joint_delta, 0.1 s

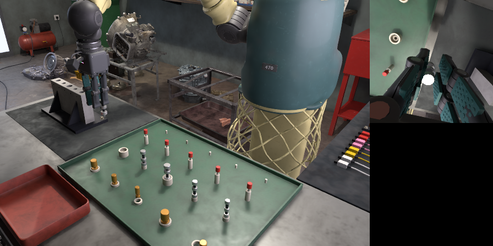R joints 144 23 11 96 -31 -54 25, 781 -322 160, 0 1 -100, -16 -99 -1, 18. Torso joints 581. Camera 1323 344 522, -74 -48 -48, -55 84 0

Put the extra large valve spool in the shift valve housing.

R529531478499488474472492 T502
